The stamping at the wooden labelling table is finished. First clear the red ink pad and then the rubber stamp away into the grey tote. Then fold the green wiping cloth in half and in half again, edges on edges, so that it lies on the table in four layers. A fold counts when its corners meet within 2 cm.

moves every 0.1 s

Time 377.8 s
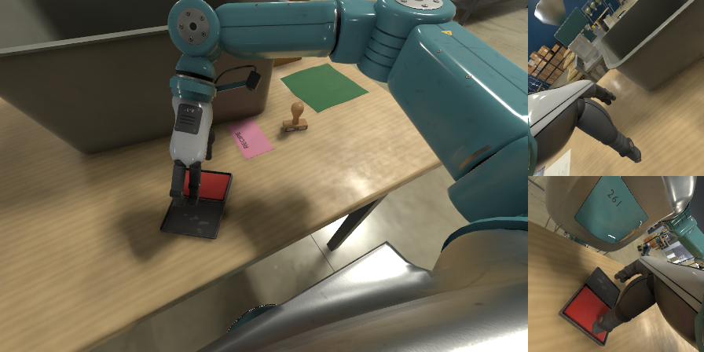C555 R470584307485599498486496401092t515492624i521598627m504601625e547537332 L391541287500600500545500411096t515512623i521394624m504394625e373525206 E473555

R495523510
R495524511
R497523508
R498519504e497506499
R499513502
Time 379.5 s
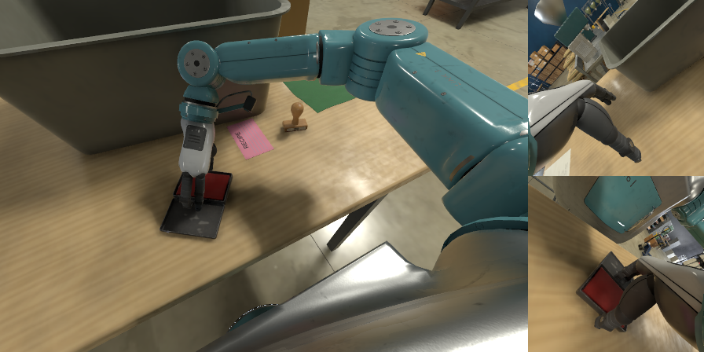C555 R468598312485599498486496401080t515500624i521597627m504592625e544544332 L391541287500600500545500411096t515512623i521394624m504394625e372525206 E473555

Rt500507500m500495500
Rt500507500m500495500
Rt500507501m501500500
Rt501508501i500501500m500498500
hold
Rt501508500i500499500m500496500
Ri500498501
hold
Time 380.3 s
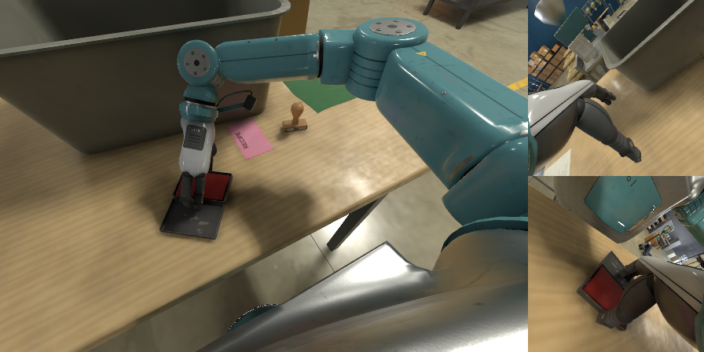C555 R468598312485599498486496401075t515505624i521599626m504591625e545543332 L391541287500600500545500411096t515512623i521394624m504394625e372525206 E473555

Rt500508500i500497501m500495500
Ri500498500
hold
hold
Ri500502499
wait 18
R500501499
hold
hold
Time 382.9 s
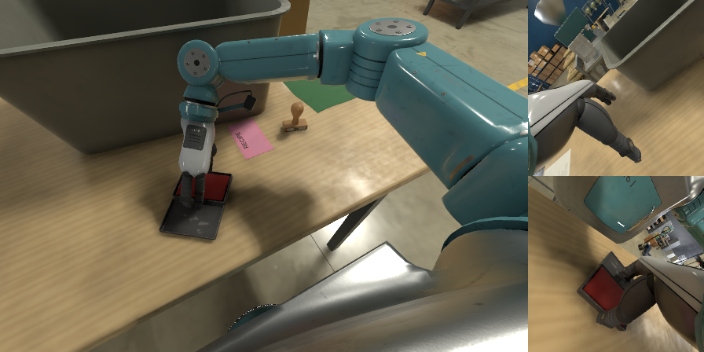C555 R468598312485599497486495401072t515506624i520596627m504590626e545544332 L391541287500600500545500411096t515512623i521394624m504394625e372525206 E473555

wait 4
Rt500508500i501504499
hold
hold
hold
R500500500t500504500i500501500m500498500
Rt500499500i499500500m500499500
R500499500500500497500i500501500m500501500
R500499500500500495500t500498500i500501500m500502500
Rt500498500m500502500
